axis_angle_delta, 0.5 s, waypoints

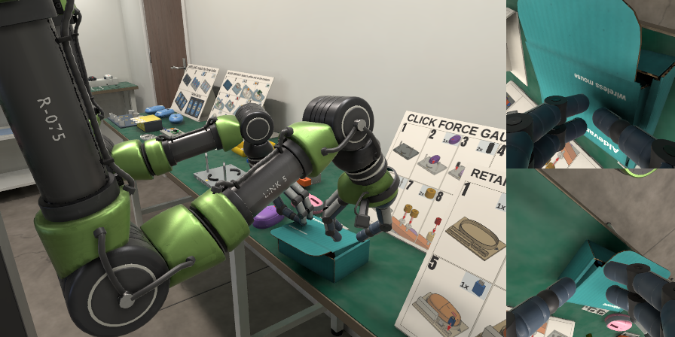R 504 -81 147, 2 41 -91, -85 48 20, 24, tips 0 -21 145, 12 20 147, -12 20 147. L 503 109 85, 42 -52 -74, -21 74 -64, 3, tips 0 10 145, 12 -10 147, -12 -10 147. Base. Camera 154 -615 505, 30 89 -35, 94 -33 -5

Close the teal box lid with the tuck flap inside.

right position: 1.7 4.2 -1.1; rotation: -0.45 -0.03 0.89 32.6; gripper: 2.5; thumb: 0.0 0.0 0.0; index: 0.0 -0.1 0.0; middle: 0.0 0.0 0.0
left position: 0.0 0.0 0.0; gripper: 0.6; thumb: 0.0 0.3 0.1; index: 0.0 0.0 0.0; middle: 0.0 0.0 0.0
base: 0.0 0.0 0.0
